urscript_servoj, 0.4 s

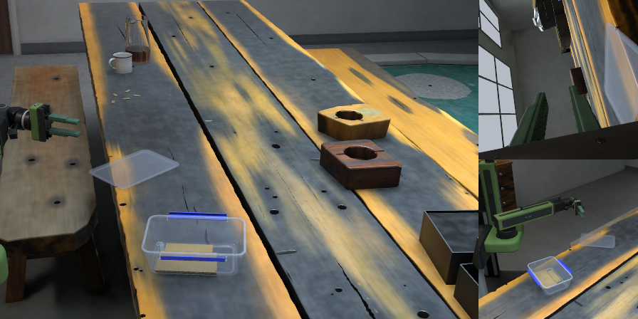R joints -35 82 91 110 0, 612 97 145, 26 -96 -1, 0 1 -100, 30. Torso joints 398. Camera -810 -1292 969, 79 44 -43, 51 -86 4
servoj([-0.6073, 0.082, 1.5863, 1.9118, 0.0069])
rq_move(186)
set_torso([0.398])

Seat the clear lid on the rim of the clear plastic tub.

set_torso([0.351])
